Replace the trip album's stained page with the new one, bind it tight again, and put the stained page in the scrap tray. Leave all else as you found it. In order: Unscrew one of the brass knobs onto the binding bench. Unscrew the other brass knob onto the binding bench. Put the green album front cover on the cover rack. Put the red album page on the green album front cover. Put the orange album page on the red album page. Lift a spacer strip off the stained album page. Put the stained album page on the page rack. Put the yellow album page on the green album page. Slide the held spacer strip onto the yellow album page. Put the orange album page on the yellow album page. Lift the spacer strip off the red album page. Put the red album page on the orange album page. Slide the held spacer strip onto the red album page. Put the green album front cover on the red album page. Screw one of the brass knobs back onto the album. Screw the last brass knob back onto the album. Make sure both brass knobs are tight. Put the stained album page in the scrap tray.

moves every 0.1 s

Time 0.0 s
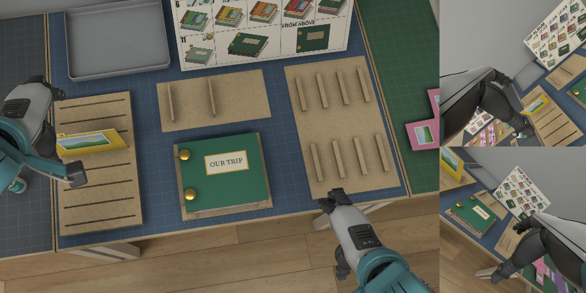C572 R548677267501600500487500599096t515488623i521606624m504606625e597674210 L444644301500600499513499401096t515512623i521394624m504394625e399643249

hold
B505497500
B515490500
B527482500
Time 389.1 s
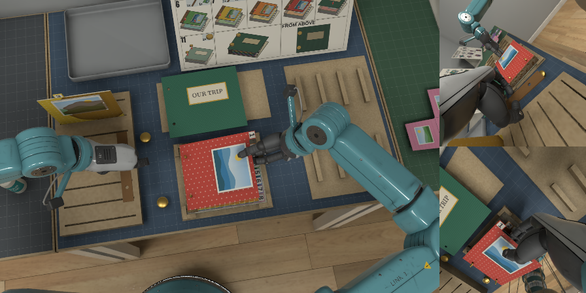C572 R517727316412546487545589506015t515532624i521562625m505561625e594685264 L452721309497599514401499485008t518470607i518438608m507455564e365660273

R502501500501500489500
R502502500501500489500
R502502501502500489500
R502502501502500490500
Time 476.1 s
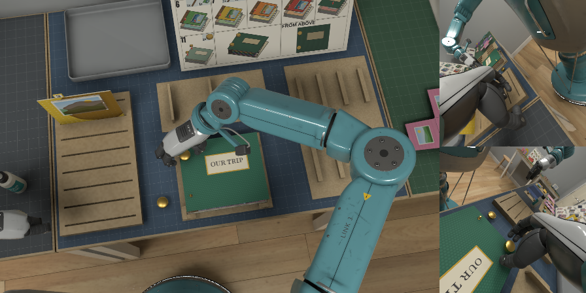C572 R483730318499600500407499463043t515518625i524576625m507576625e565665295 L405720275499600500401499486023t516480606i517427607m506456574e334667221

R499500500500452501500
R499500500500452500500
R500501500501456500500e460503514
R500501501501465500500
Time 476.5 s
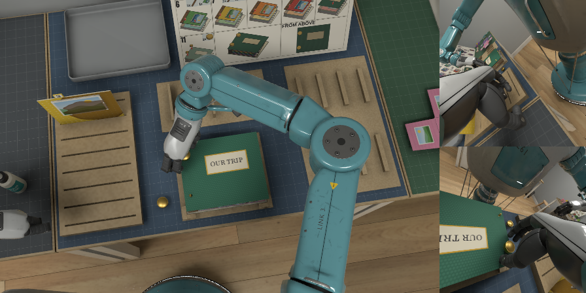C572 R483730318498600499449498414043t515519625i524576625m507576625e551670301 L405720275499600500401499486023t516480606i517427607m506456574e334667221

R500500501501476499500t500499499
R500501501501488499500
hold
R500500500
hold
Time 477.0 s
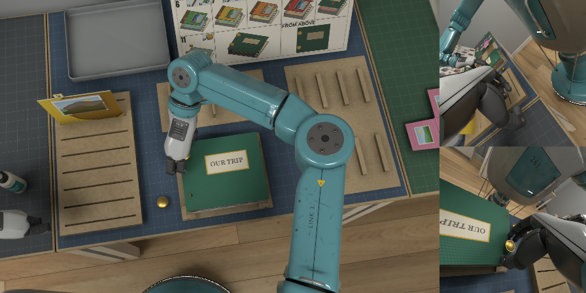C572 R483730318499600499463499407043t515518624i524576625m507576625e545670303 L405720275499600500401499486023t516480606i517427607m506456574e334667221

hold
Rt500502500i500497500m500498500
Rt500504500i500495500m500496500
Ri500495500m500496500
Rt500504500i500495500m500496500
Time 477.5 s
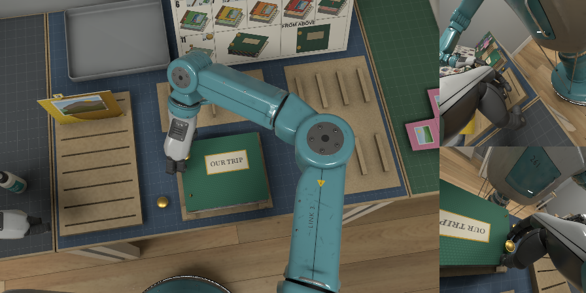C572 R483730318499600500463499407037t515520624i524572625m507573625e545670303 L405721275499600500401499486023t516480606i517427607m506456574e334667221

Ri500495500m500496500
Rt500503500i500495500m500496500
Rt500503500i500495500m500496500
Rt500503500i500495500m500496500
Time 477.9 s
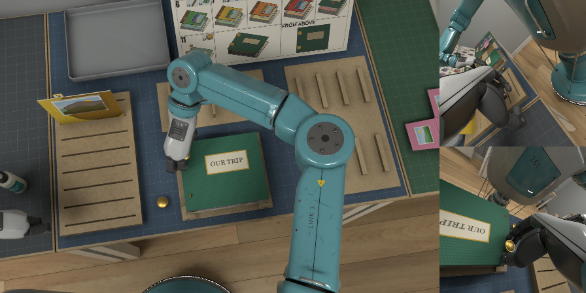C572 R483730318499600500463499407028t515524624i524566625m507568625e545670303 L405721275499600500401499486023t516480606i517427607m506456574e334667221

Rt500503500i500494500m500496500
Rt500503500i500494500m500496500
Rt500503500i499499499m500496500
Rt500503500i499500499m500496500
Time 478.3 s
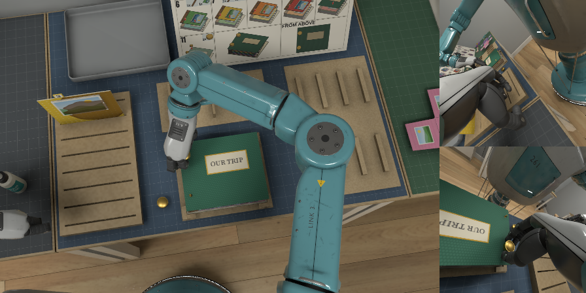C572 R483730318499600500463499407020t516527624i524562626m506563625e545670303 L405720275499600500401499486023t516480606i517427607m506456574e334667221

Rt500504500m500495500
Rm500501500
Rt500507498i499496499m500496498
Rt501515496i499492498m499492497
Rt501516495i499491497m499491496
Rt501517495i499490497m499490496
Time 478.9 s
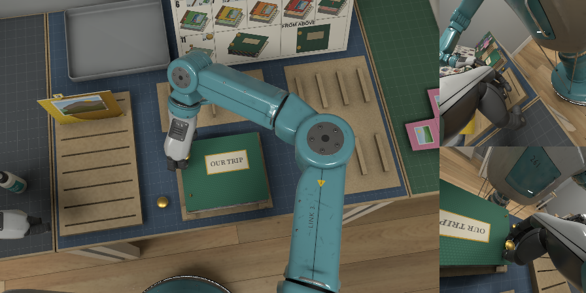C572 R483730318499600500463499407016t516530624i524561625m506561625e545670303 L405721275499600500401499486023t516480606i517427607m506456574e334667221

Rt501518494i498490497
hold
Rt501518494i498490497
Rt501519494
R500500500500504500500i498489496m500490496
R500500500500513500500t501520493
R500500500500525500500
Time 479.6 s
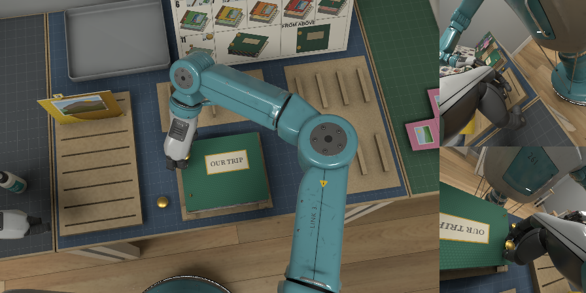C572 R483730318499600500455499411015t515530624i524561625m506560625e547670302 L405721275499600500401499486023t516480606i517427607m506456574e334667221

R500500500500537500500t502521493i498489496e533495491
R500500500500545500500
R501500500500547500500t503523492i497488496m500489495
R501500500500547500500t503524491e534487483
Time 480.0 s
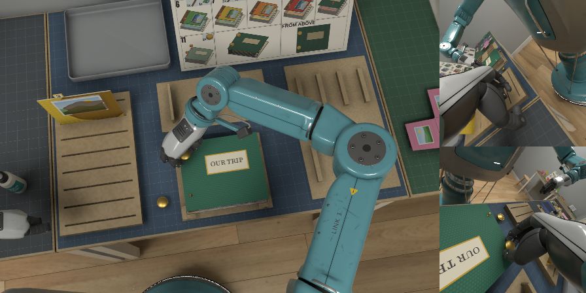C572 R483730318500600501412500452015t515531624i524560625m506560625e562668297 L405720275499600500401499486023t516480606i517427607m506456574e334667221

R501501500500546500500
R501501500500543500500i498487495e517473488
R501501500500537501500e507468492
R501501499499532500500e502474494
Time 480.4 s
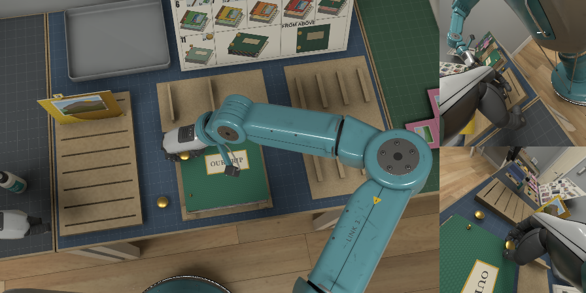C572 R483730318500600501401500512014t515531624i525560625m506560625e569657292 L405721275499600500401499486023t516480606i517427607m506456574e334667221

R501501498499530500500e502490496
R500501498499531500500e505509498
R500501499500533499500e506524500
R500501499500536499500
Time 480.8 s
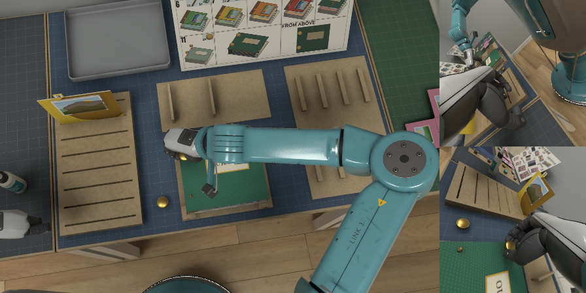C572 R483730317500600500416500554014t513532623i525560625m506561625e571659291 L405721275499600500401499486023t516480606i517427607m506456574e334666221

R500501499500542500500t506523492m500487495
R500501500500547500500
R500501500500548499500e467508520
R499501499500548499500
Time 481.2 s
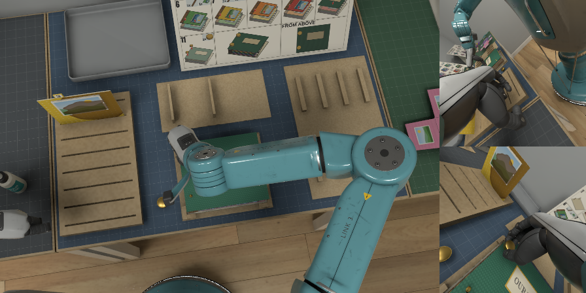C572 R483730317500600500466500594014t514531624i525560625m507561625e564664296 L405721275499600500401499486023t516480606i517427607m506456574e334667221

R499501499500548499500
R499501499500548499500e453507516
R499501499499548499500e451499512
R499501499499544499500e454487508
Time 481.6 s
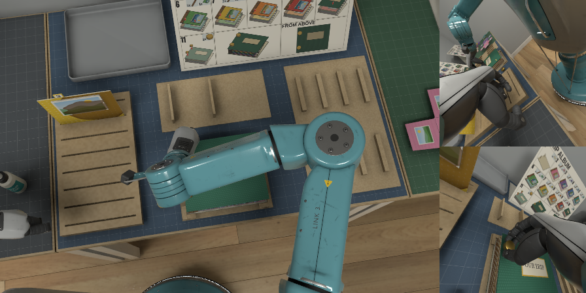C572 R483730317499600500534501594014t514531624i525560625m507560625e546666303 L405720275499600500401499486023t516480606i517427607m506456574e334667221

R499501499500535498500t506523491m499488494e462482504
R499501500500524498500e473485502
R499501500499513499500
hold
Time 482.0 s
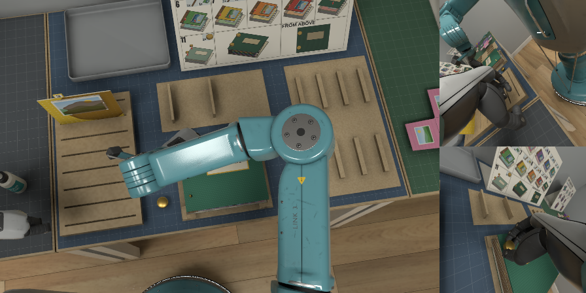C572 R483730317500600500566500575014t516531624i525560625m506560625e535660304 L405721275499600500401499486023t516480606i517427607m506456574e334667221

hold
hold
hold
Rt502513496i498492497m500494497
Rt500501500i500499500m500499500
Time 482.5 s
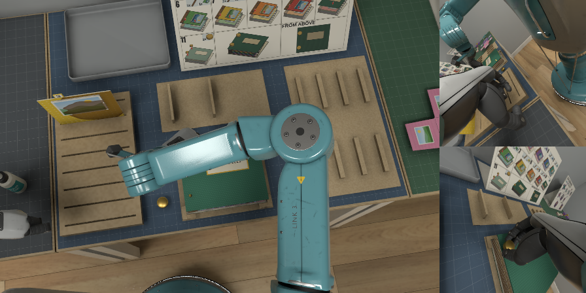C572 R483730317500600500567500575015t516531624i525561625m507561625e535660304 L405720275499600500401499486023t516480606i517427607m506456574e334667221

Rt500499500i500501500m500501500
Rt500499500i500501500m500501500
Rt500498500i500502500m500502500
Rt500498500i500502500m500502500
Rt500492500i500509500m500509500
Rt500489500i500515500m500515500
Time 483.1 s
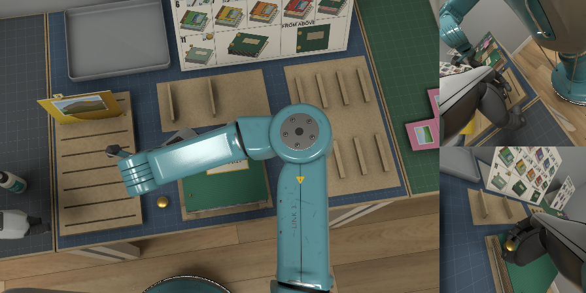C572 R482730317501600499567500575023t516527624i526565625m506565625e534660304 L405720275499600500401499486023t516480606i517427607m506456574e334667221

Ri499516500m500516500
Rt500495500i498513499m500512499
Ri497507499m500507499
Ri497503500
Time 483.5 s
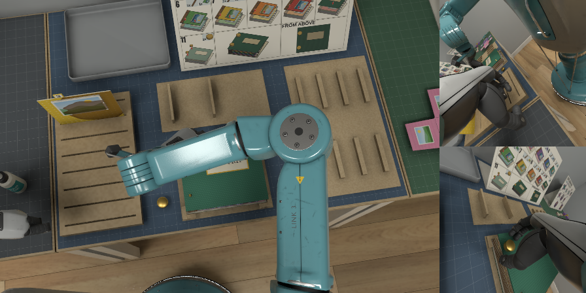C572 R482730317501600499567500575049t515518624i524582624m506581624e534661304 L405721275499600500401499486023t516480606i517427607m506456574e334667221

R500500500500495500500i500496501m500498501
R500500500500486500500i501494501m500494501
R500500500500475501500i501494501e517491497
R500500500500464501500i501495500
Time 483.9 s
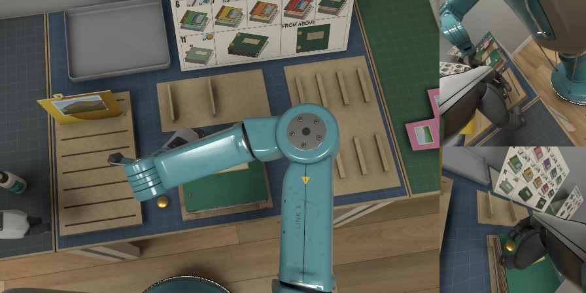C572 R482730317501600499551500586045t515517624i523577625m506577625e538659303 L405721275499600500401499486023t516480606i517427607m506456574e334667221

R500500500500456500500m500498500
R501500500500453500500e542493488
R501500500500453501500
R501500500500453501500e544495483
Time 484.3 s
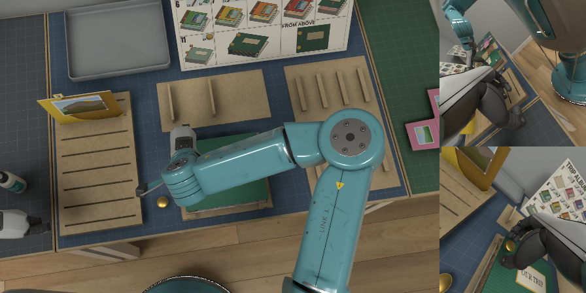C572 R483730317501600500486500599042t515517624i524574625m506575625e555656299 L405720275499600500401499486023t516480606i517427607m506456574e334666221

R501501500500452501500i500501500
R501500501499452500500
R501500500499457500500e518487487
R500500500500465501500
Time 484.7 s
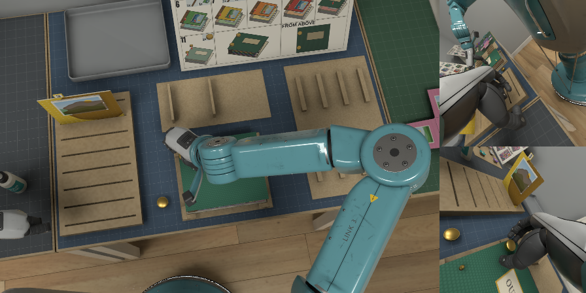C572 R483730317501600500427501568042t516518624i524575625m506575625e567652292 L405720275499600500401499486023t516480606i517427607m506456574e334667221

R500500501500471501500m500501501e495477496
R501500501499474501500 Le500501500
R501500502500476500500e493490501
R499501503500477500500e505516502 Le500504500
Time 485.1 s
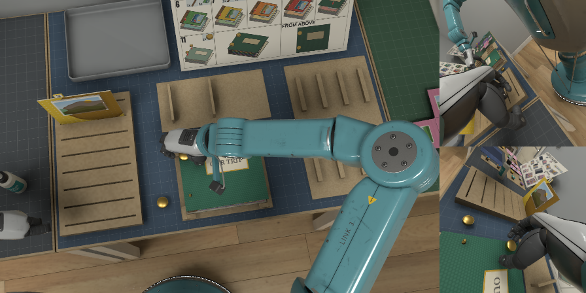C572 R483730317500600500406500535043t516518624i524575625m506576626e565645291 L405721275499600500401499486023t516480606i517427607m506456574e334667221

R499500502500477501500t498500500
R500501499500477501500e511537503
R500500500501470500500e506542505
R501501500500461500500t500500501
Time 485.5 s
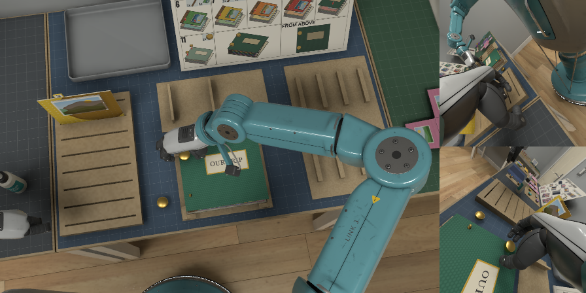C572 R483730318500600500400500499043t515518624i524575625m506576626e568660293 L405721275499600500401499486023t516480606i517427607m506456574e334668221

R501501501500454500500
R500500501500452501500
R499501500500452500500t499500500e463512516
R499501500500452500500
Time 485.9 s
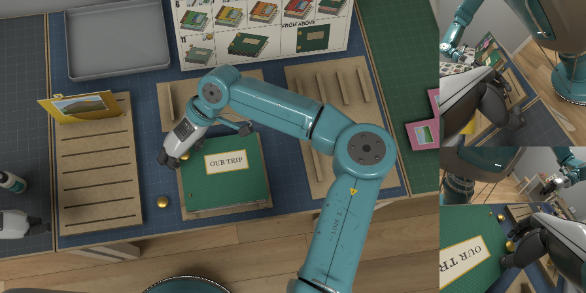C572 R483730318499600500423499436042t516518625i524575625m506576626e558669299 L405720275499600500401499486023t516480606i517427607m506456574e334668221

R499501500500458500500
R499501500500467500500t499500500e469501509
R499501500501479499500
hold
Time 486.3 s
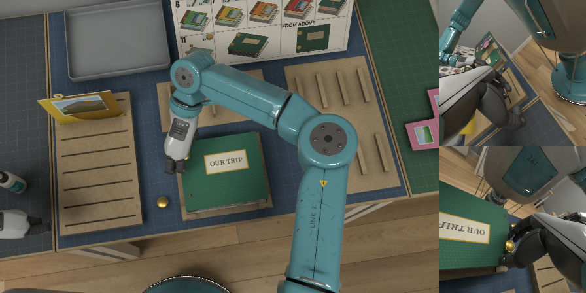C572 R483730318498600499462498408042t516518625i524575625m506576626e545670303 L405721275499600500401499486023t516480606i517427607m506456574e334668221

Rt498499500
hold
hold
R500499500
R500498500
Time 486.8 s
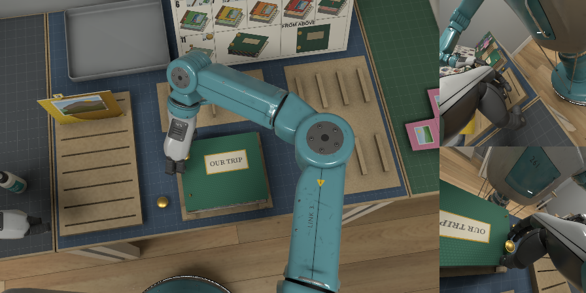C572 R483730318499600500463499407043t514518625i524575625m506576626e545670303 L405721275499600500401499486023t516480606i517427607m506456574e334668221

hold
Rt501500500
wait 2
Rt500506500i500496501m500494500
hold
Ri500495500m500494500
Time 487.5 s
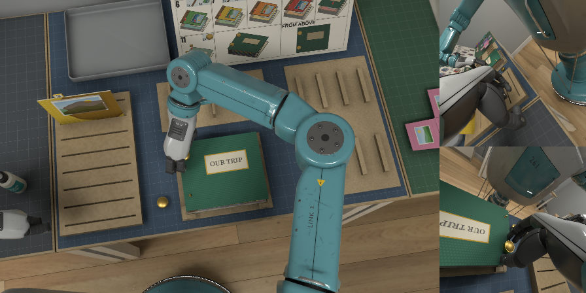C572 R483729318499600500463499407035t515522625i524573626m506572626e545670303 L405720275499600500401499486023t516480606i517427607m506456574e334668221

Rt500505500i500493500m500494500
Rt500505500i500493500m500494500
Rt500505500i500493500m500494500
Rt500505500i500493500m500494500
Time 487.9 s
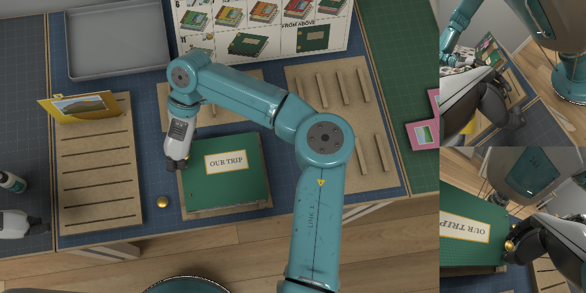C572 R483729318499600500463499407023t515527625i524565626m506565626e545670303 L405720275499600500401499486023t516480606i517427607m506456574e334668221

Rt500505500i500493500m500494500
Rt500500499m500497499
Rt501510497i499494498m500495498
Rt502521493i498491496m500492495
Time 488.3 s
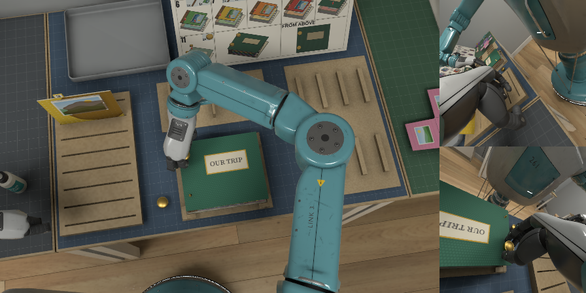C572 R483729318499600500463499407017t515528624i525561626m506561626e545670303 L405721275499600500401499486023t516480606i517427607m506456574e334668221

Rt503528490i497487494m499488494
hold
Ri497486495m499488495
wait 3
R500499500500509500500
R501499500500521500500
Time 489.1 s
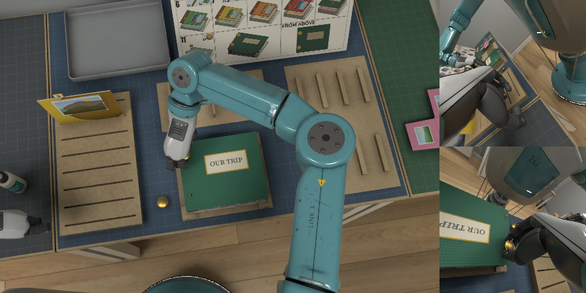C572 R483729318499600500459499409016t515530624i524561626m506561625e546670303 L405721275499600500401499486023t516480606i517427607m506456574e334668221

R501500500500533500500e530497491
R500500501500542500500
R500500501500547500500e539491485
R501500501500548500500
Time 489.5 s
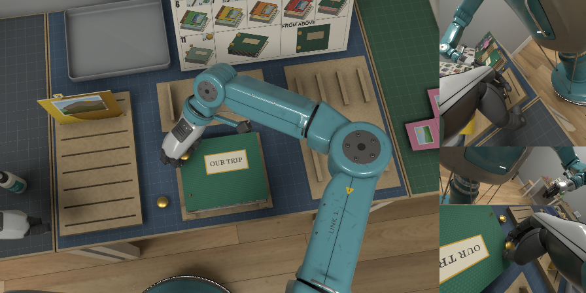C572 R483729318500600500416500446015t515530624i524560625m506561625e560668298 L405721275499600500401499486023t516480606i517427607m506456574e334668221

R501500501500547500500
R501500501500546500500e522477486
R501499501500540500500e511468489
R501499501500534500500
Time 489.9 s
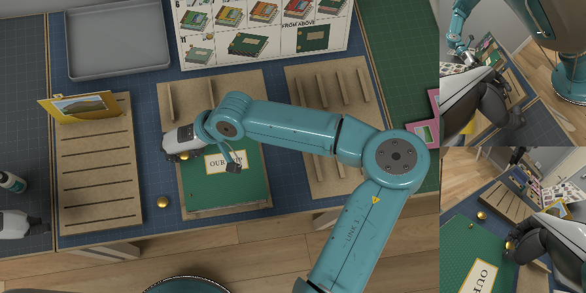C572 R483729318500600500400500507015t515531624i524560625m506562625e569659292 L405720275499600500401499486023t516480606i517427607m506456574e334667221

R502500500500531500500e502481495
R501500499500531500500e506501497
R501500499500532500500m500486494e508518499
R501500499500534500500e504523501 Le500497500
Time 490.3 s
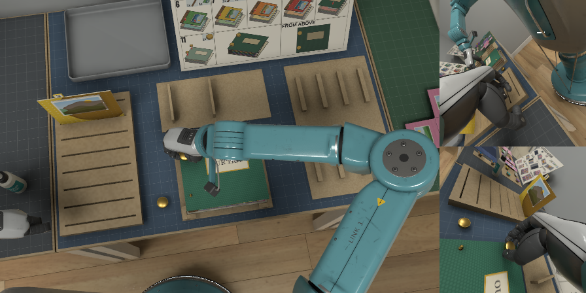C572 R483729317500600500414500550015t515531624i524560625m506562626e571657291 L405721275499600500401499486023t516480606i517427607m506456574e334668221

R501500499500540499500
R501500500500545499500
R501501500501548500500
R501500500501548499500e463505519
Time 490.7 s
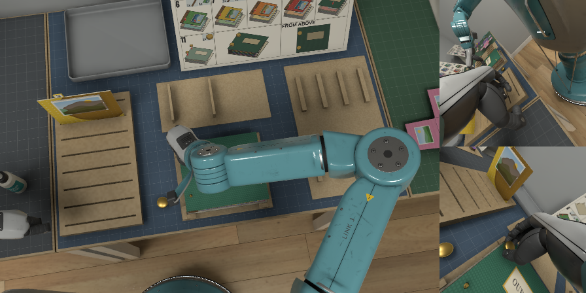C572 R483729317500600500459500591015t515531624i524560625m507562626e565664295 L405721275499600500401499486023t516480606i517427607m506456574e334667221

R500500500500548499500
R500501499500548499500e454505517
R500501499500548499500
R500501499499547499500e455498510
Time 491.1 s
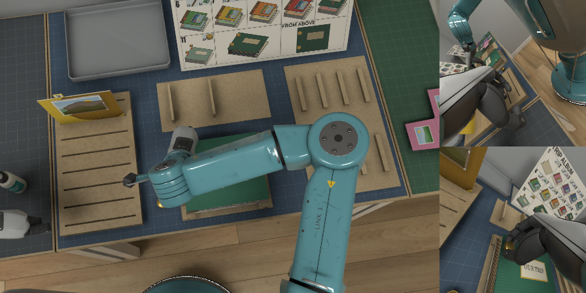C572 R483729317500600500528500596015t515531624i524559625m507562626e547666302 L405721275499600500401499486023t516480606i517427607m506456574e334667221

R499500499499539499500e461487506
R499500499500529499500e470482503
R499501499500516499500
hold
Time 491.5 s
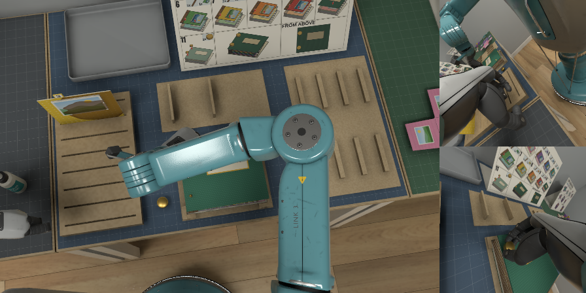C572 R482729317500600500566499575015t514531624i524559625m507562626e535661304 L405721275499600500401499486023t516480606i517427607m506456574e334667221

R500500499499501500500
hold
hold
Rt502514496i499493498m499492496e498494499
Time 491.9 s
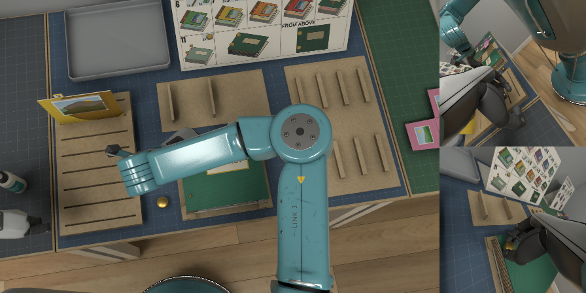C572 R482729317500600500567500575015t514531624i524559625m507562626e535661304 L405720275499600500401499486023t516480606i517427607m506456574e334667221

R500500498499498500500t500501500i500499500m500499500e498489499
R500500498499490500500t500499500i500501500m500501500e503486498
R500500499499480500500t500499500i499501500m500501500
R500500499500467500500t500498500i499501500m500501500
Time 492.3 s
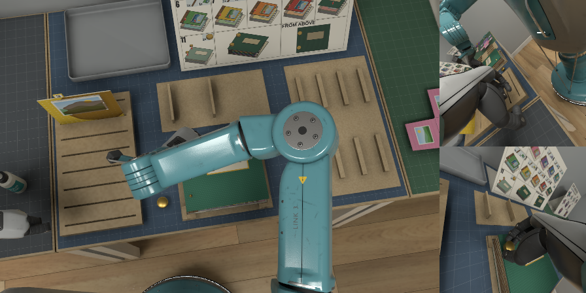C572 R482729317501600499555500583019t515529624i525562626m507564626e536656303 L405720275499600500401499486023t516480606i517427607m506456574e334667221

R501500499500458500500t500498500i500502500m500502500
R501500499500454500500t500492500i500509499m500508499
R501499499500453501500t500488500i500515498m500512499
R501499500500452501500t500491500i499513499m500509499e546497484
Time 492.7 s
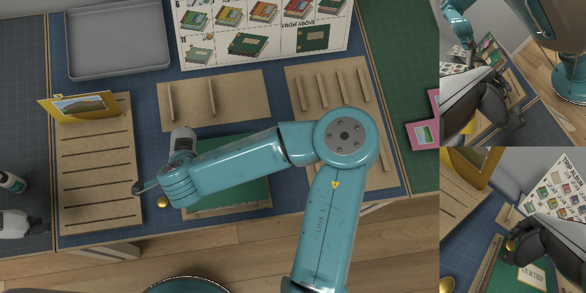C572 R483729317501600500493500600034t515522624i524571625m507571625e553655299 L405721275499600500401499486023t516480606i517427607m506456574e334667221

R501499501500452501500t500496500i499506500 Le500499500
R500500501500453500500i500500501
R501499500500454501500m499500500
R501501500499461501500
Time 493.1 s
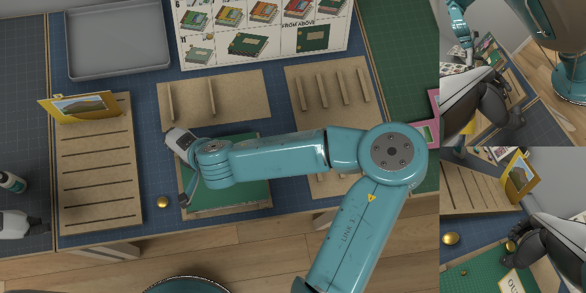C572 R483729316501600500430500572043t515518624i524577626m507576625e567652292 L405720275499600500401499486023t516480606i517427607m506456574e334667221

R500499502499468501500i500499500
R500499501499472500500e493480498
R500499502500474500500e495490500 Le500500500
R500500502501475501500e503512502
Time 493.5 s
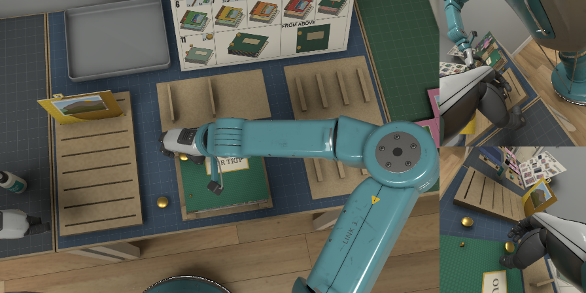C572 R483729317500600500407500536043t515518624i524576626m506576625e566646291 L405720275499600500401499486023t516480606i517427607m506456574e334666221

R500502502500475500500e510531503
R500499501500474500500e509536503
R501499499500467500500e502541506
R501501500500458500500
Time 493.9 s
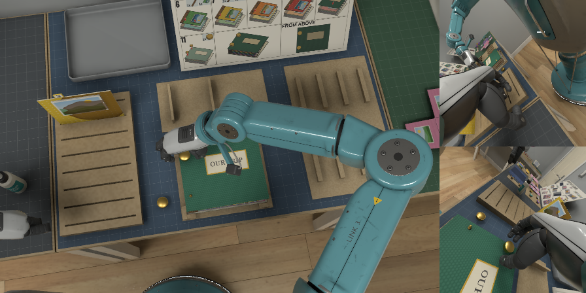C572 R483729317500600500400500496043t515518624i524576626m506576625e569661293 L405720275499600500401499486023t516480606i517427607m506456574e334667221

R500501501500453501500
R499499500500452501500
R499500499500452500500e462508517
R499501500500453500500
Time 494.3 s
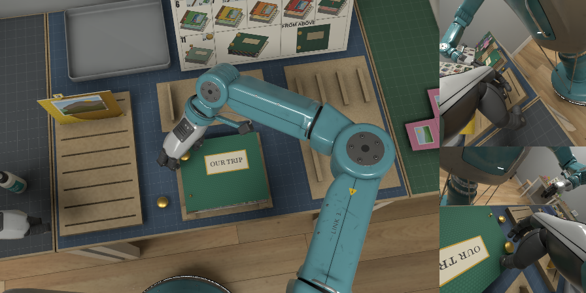C572 R483729318499600499426499433043t515518624i524576626m506576625e557670299 L405720275499600500401499486023t516480606i517427607m506456574e334668221

R499500501501460500500
R500500500501470499500
R500500500501483499500
hold
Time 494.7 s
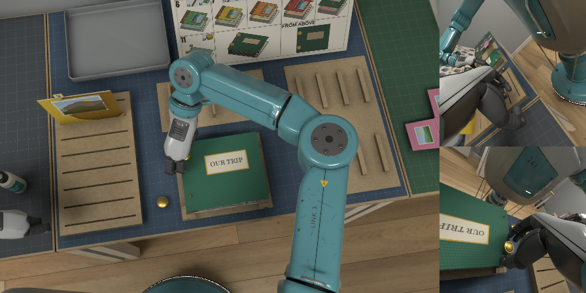C572 R483729318499600499462499407043t515518624i524576626m506576625e546671303 L405720275499600500401499486023t516480606i517427607m506456574e334668221

R501500501500499499500
Re498496500
hold
hold
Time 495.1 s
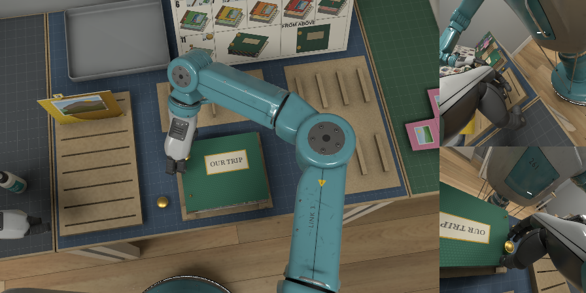C572 R483729318499600499463499407043t515518624i524576626m506576625e545670303 L405720275499600500401499486023t516480606i517427607m506456574e334667221

Rt500504500i500495500m500496500
Rt500505500i500494500
Ri500494500m500496500
Rt500504500i500494500m500496500
